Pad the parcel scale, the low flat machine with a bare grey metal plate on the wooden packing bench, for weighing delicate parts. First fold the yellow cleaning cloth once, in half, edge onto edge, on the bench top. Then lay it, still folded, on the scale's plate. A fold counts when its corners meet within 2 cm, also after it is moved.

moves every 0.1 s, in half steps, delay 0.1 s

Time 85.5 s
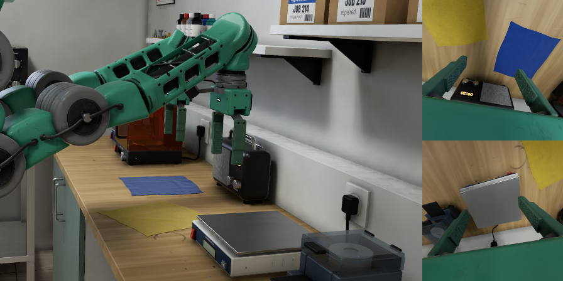C510 R511563549500600500465500594104e442536495 L478571654500600500465500594104e403538603

hold
R500494500 L500494500
R500480500e500480500 L500480500e500480500
R500462500e500464500 L500462500e500464500
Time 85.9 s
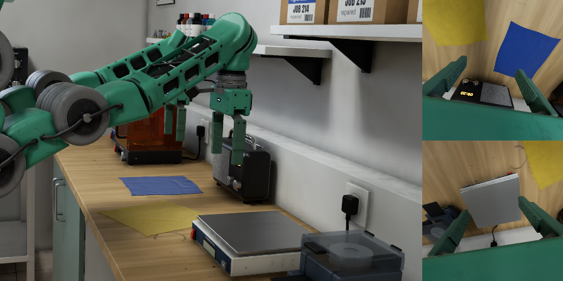C510 R511563549500600500465500594104e442536495 L478571654500600500465500594104e403538603

R500448500e500450500 L502448500e500450500
R500446500e500448500 L500448500e500448500
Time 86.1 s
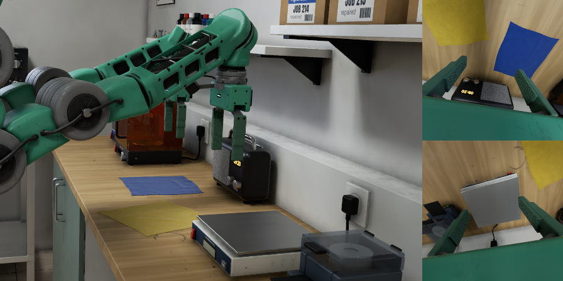C510 R511560549500600500465500594104e442533495 L478568654500600500465500594104e403535603

R500454500e500452500 L500454500e500452500
R500470500e500466500 L500470500e498466500
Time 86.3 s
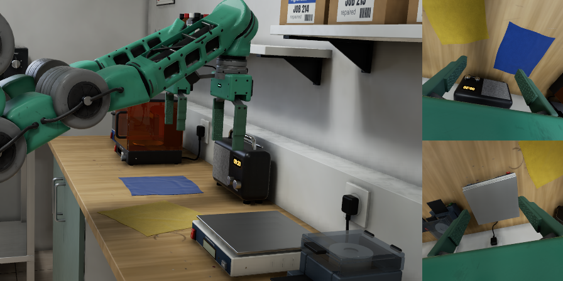C510 R511555549500600500465500594104e442527495 L478563654500600500465500594104e403530603

R500488500
hold
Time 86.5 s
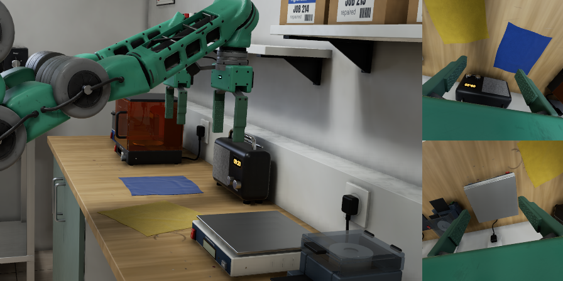C510 R511551549500600500465500594104e442524495 L478559654500600500465500594104e403526603

hold
hold
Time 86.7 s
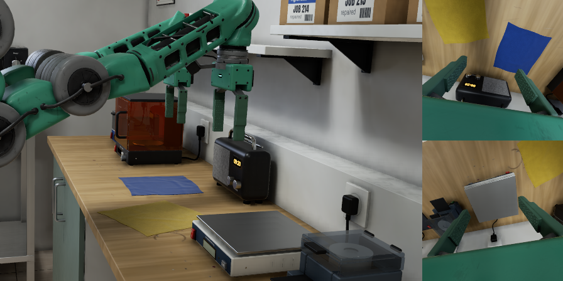C510 R511551549500600500465500594104e442523495 L478559654500600500465500594104e403526603

L500498500
hold
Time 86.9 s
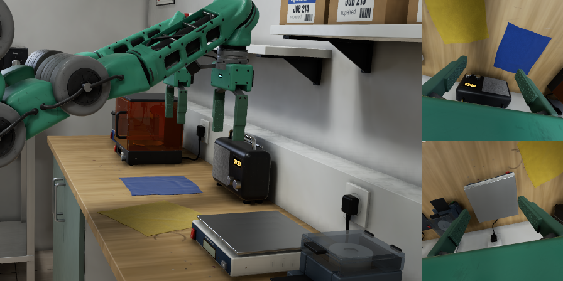C510 R511551549500600500465500594104e442523495 L478559654500600500465500594104e403525603

B501508500
B502523500
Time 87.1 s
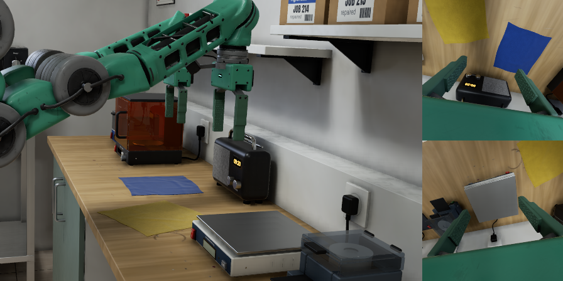C510 R511551549500600500465500594104e442523495 L478559654500600500465500594104e403525603

B504540500
B505550501
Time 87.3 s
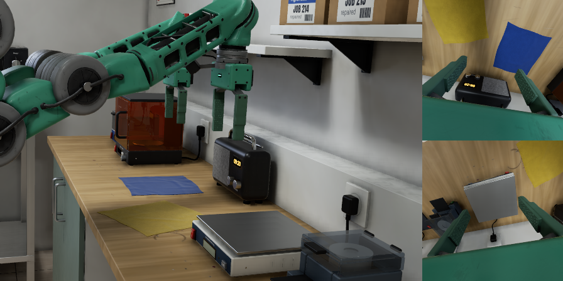C510 R511551551500600500465500594104e441523498 L477559656500600500465500594104e402525607

B505550501
B504542500
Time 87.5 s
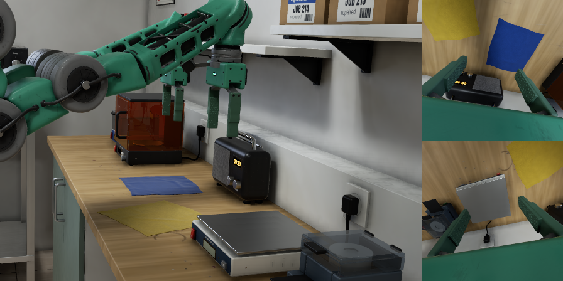C510 R508551562500600500465500594104e439523508 L474559667500600500465500593104e400525616

B503526500
hold
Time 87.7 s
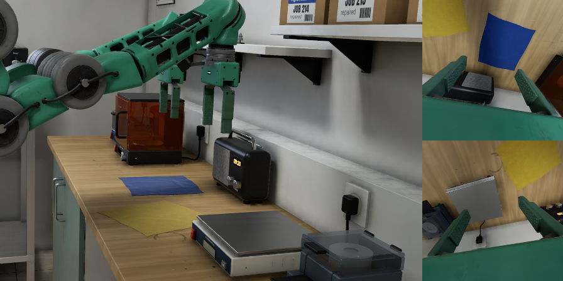C510 R505551572500600500465500594104e436523517 L472559677500600500464500593104e397525626

hold
hold
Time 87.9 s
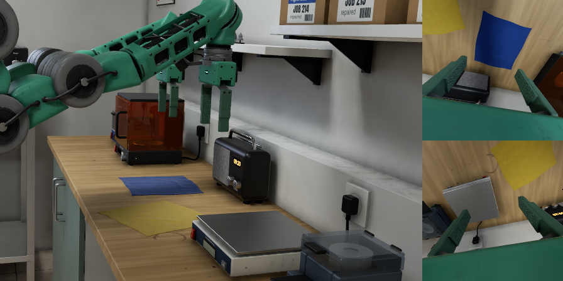C510 R504551575500600500465500594104e436523520 L471559680500600500464500593104e397525629

hold
hold
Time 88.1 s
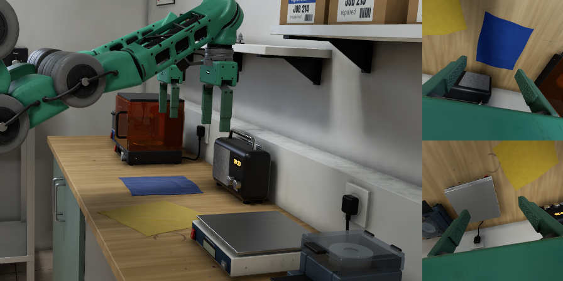C510 R505551573500600500465500594104e436523520 L471559678500600500465500593104e397525628

hold
hold
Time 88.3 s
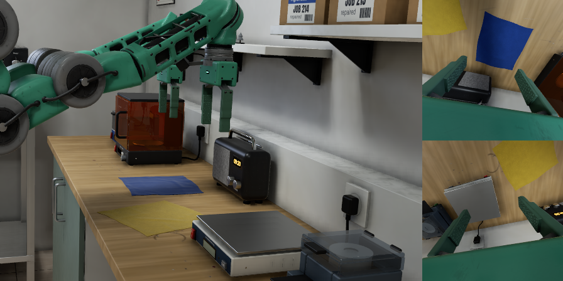C510 R505551574500600500465500594104e436523520 L471559678500600500464500593104e397525628

hold
hold
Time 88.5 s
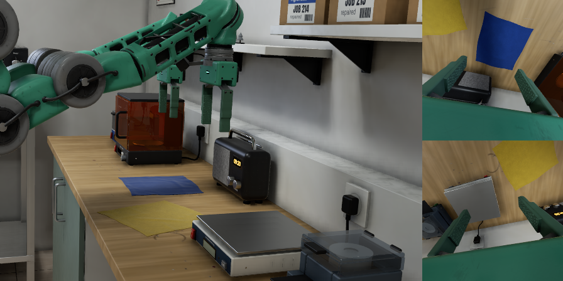C510 R505551573500600500465500594104e436523520 L471559678500600500464500593104e397525628

R492514508500478500487e500498500 L495512478500514500487e491518488
R484530515500456500474e494500499 L488526454500526500474e481538475
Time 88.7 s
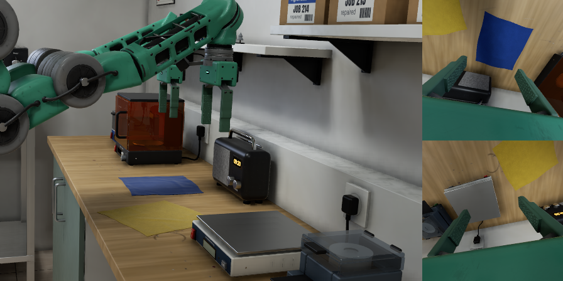C510 R505551574500600500465500594104e436523520 L471559678500600500464500593104e397525628

R477544521500440500500e488504499 L484538435500536500500e473552465
R475544521500438500461 L483538432500538500461e471550465
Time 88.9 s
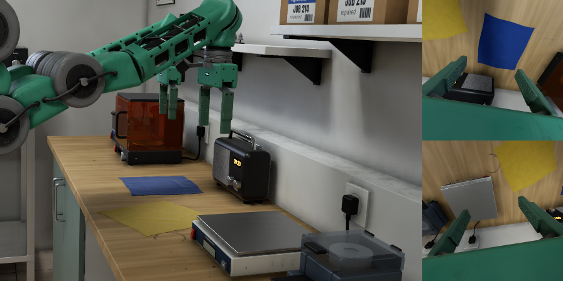C510 R504553575500600500453500588104e435523520 L471561675500600500472500596104e395529626

R476542523500438498500e490518500 L484536435500538500500e471548467
R478544524500438500460 L484538435500538502460e472548469
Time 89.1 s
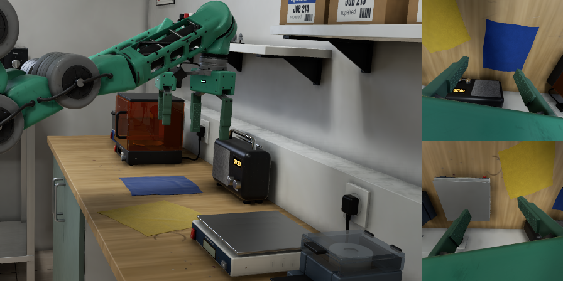C510 R501557577500600500437500577097e433524519 L469564668501600500484500599093e392533623

R476542523500438500463e493514503 L484536435500538500467e472546471
R479546520500438500460 L484540437500538502463e472544471
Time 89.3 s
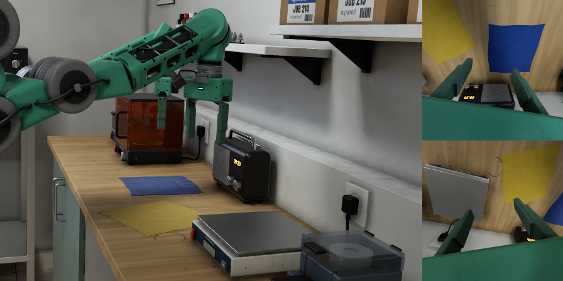C510 R499561579500600500422500563080e432526520 L468568662500600500496500600075e390538620

R479542520502438498467e488516499 L485538439500538500500e469534473
R479546520502438500463 L485540441498538502467e469530474
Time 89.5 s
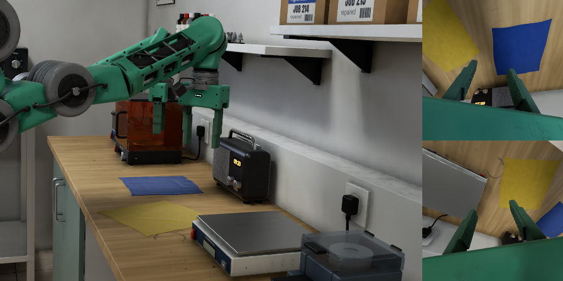C510 R497565581500600499411500546062e431528520 L466571656500600501508499600057e387542617

R479546520500438500500e490508498 L487540442498538500500e468530476
R479554520500438500500 L486544444500538500500
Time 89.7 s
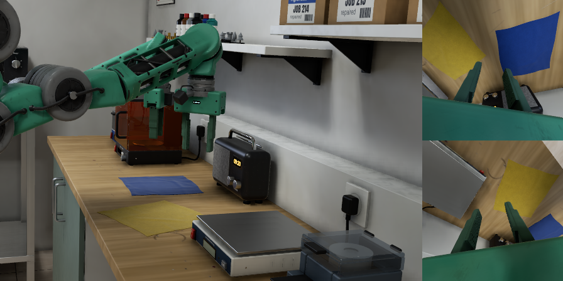C510 R495569583500600500404500527044e429530519 L465575651500600500521500598039e384545614

R479564522500438498500 L485554439500538500500
R476578523500438500500 L483568432500538502500
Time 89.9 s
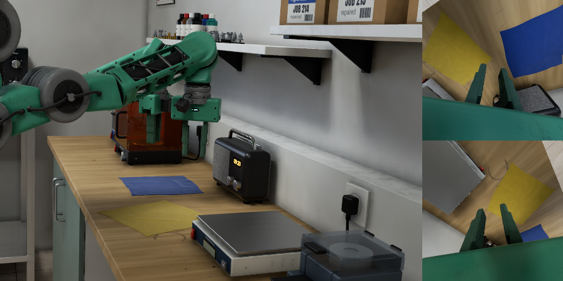C510 R493574585500600500400500507026e428531519 L464579645500600500533500595025e381548612

R474588523500440500500 L481578430500538502500
R478592524500438500500 L484580435500538500500
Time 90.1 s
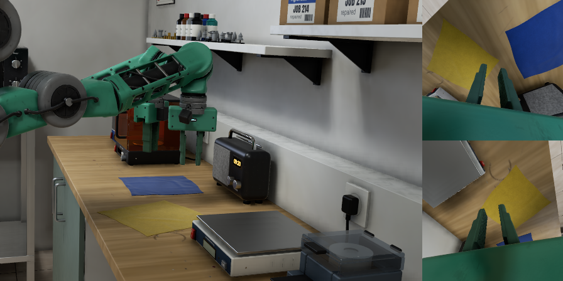C510 R491581587500600500401500487025e427534519 L462585639500600500544500590024e378552609

R479594522502438500500 L485582439498538500500
R479594520502440500500 L486580444498536500500
